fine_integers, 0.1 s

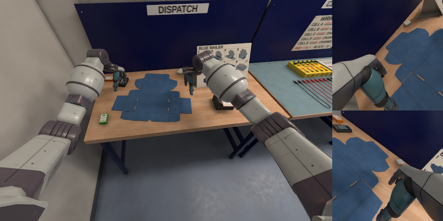R 829 -111 103, -16 -4 -99, 96 24 -16, 69, tips 22 -5 153, 22 113 155, 8 54 93. L 840 362 101, -15 4 -99, -96 24 16, 69, tips 22 5 153, 22 -113 155, 9 -54 93. Base. Camera 106 4 694, 65 3 -76, 5 -100 0
82929,-11128,10289,-18718,-23888,1905,6867,2182,-519,15325,2194,11334,15474,801,5442,9279,83994,36190,10102,18681,-23968,-1923,6854,2173,509,15318,2175,-11325,15475,851,-5444,9311,0,0,0

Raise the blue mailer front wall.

82937,-11036,9147,-18729,-23897,1890,5546,2129,474,15327,2144,10238,15224,804,5440,9266,83944,36202,8942,18686,-23974,-1916,5520,2170,-532,15319,2170,-10231,15225,866,-5400,9336,18,-1,-1
